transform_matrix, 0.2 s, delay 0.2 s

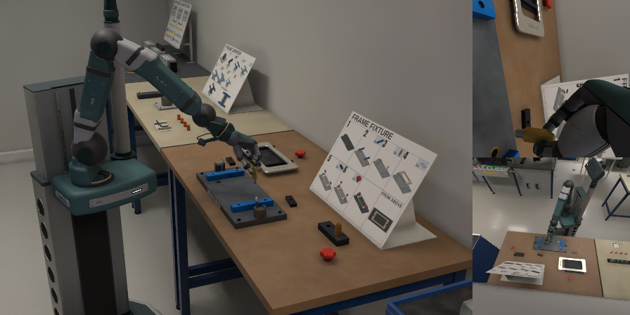R 403 401 117, 60 0 -80, 1 100 0, 5, tips 16 33 124, 16 60 125, 7 45 63. Base. Camera 1624 -634 807, -73 57 -38, 62 78 0
matrix: -0.803 0.009 0.596 0.403 0.009 1.000 -0.003 0.401 -0.596 0.003 -0.803 0.117; gripper: 0.005; thumb: 0.016 0.033 0.124; index: 0.016 0.060 0.125; middle: 0.007 0.045 0.063
base: 0.000 0.000 0.000

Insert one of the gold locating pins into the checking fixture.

matrix: -0.802 -0.090 0.590 0.335 -0.074 0.996 0.051 0.391 -0.592 -0.002 -0.806 0.104; gripper: 0.000; thumb: 0.017 0.050 0.118; index: 0.019 0.043 0.119
